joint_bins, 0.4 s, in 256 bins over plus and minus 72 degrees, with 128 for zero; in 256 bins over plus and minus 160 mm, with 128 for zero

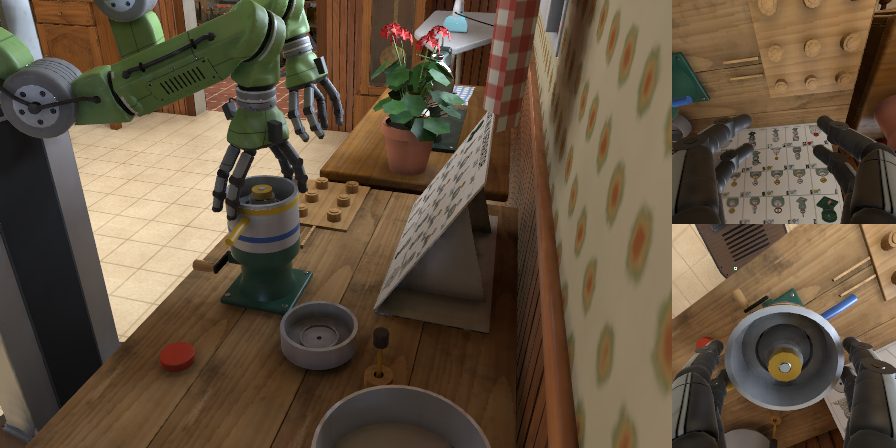R joints -32 13 24 75 120 148 84, 473 52 185, -1 0 -100, 36 93 0, 126, tips 19 -73 147, 18 72 148, -18 72 147, -18 -71 148. L joints 28 5 -10 131 63 -138 -61, 438 342 206, 34 0 -94, 0 100 0, 69, tips 19 43 146, 18 -43 146, -18 -43 146, -18 42 146. Torso joints 792. Base. Camera 924 -623 574, -37 79 -48, 90 43 1

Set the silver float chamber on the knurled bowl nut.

130 129 139 122 117 140 114 255 128 128 127 128 128 128 128 128 128 128 128 128 128 128 128 128 128 128 128 142 128 128 128 128 128 128 128 128 128 128 128 128 128 128 128 128
